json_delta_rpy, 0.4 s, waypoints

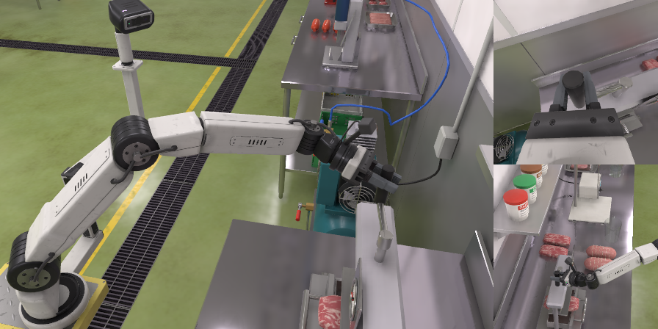R 767 246 1273, 93 -26 -26, -27 -96 0, 22. Camera 620 -407 1772, -17 78 -60, 98 22 0

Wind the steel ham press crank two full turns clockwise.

{"arm": {"position": {"x": 31.4, "y": -3.3, "z": 0.0}, "rotation": {"roll": 0.2, "pitch": -0.3, "yaw": 0.6}, "grip": 0.01}}
